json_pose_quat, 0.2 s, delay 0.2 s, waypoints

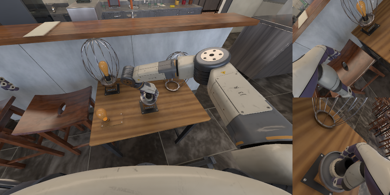R 532 -25 112, -1 0 -100, 25 -97 -1, 48, tips 15 15 124, 21 78 125, 4 79 125, -12 73 122, -28 75 109. L 338 495 336, 0 0 -100, -100 0 0, 96, tips 15 12 123, 21 -106 124, 4 -106 125, -13 -107 122, -28 -104 102. Base. Head -1 51. Camera 127 -1 600, 63 -1 -78, -2 -100 0
{"right": {"position": [0.532, -0.025, 0.112], "rotation": [0.003, -0.992, -0.126, 0.003], "gripper": 0.048, "thumb": [0.015, 0.015, 0.124], "index": [0.021, 0.078, 0.125], "middle": [0.004, 0.079, 0.125], "ring": [-0.012, 0.073, 0.122], "little": [-0.028, 0.075, 0.109]}, "left": {"position": [0.338, 0.495, 0.336], "rotation": [0.000, 0.707, -0.707, 0.000], "gripper": 0.096, "thumb": [0.015, 0.012, 0.123], "index": [0.021, -0.106, 0.124], "middle": [0.004, -0.106, 0.125], "ring": [-0.013, -0.107, 0.122], "little": [-0.028, -0.104, 0.102]}, "base": [0.000, 0.000, 0.000], "head": [-0.022, 0.891]}

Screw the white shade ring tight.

{"right": {"position": [0.531, -0.028, 0.113], "rotation": [0.002, -0.949, 0.316, -0.001], "gripper": 0.034, "thumb": [0.017, 0.038, 0.120], "index": [0.020, 0.065, 0.123], "middle": [0.004, 0.071, 0.123], "ring": [-0.012, 0.075, 0.121]}, "base": [0.000, 0.000, 0.001], "head": [-0.018, 0.890]}
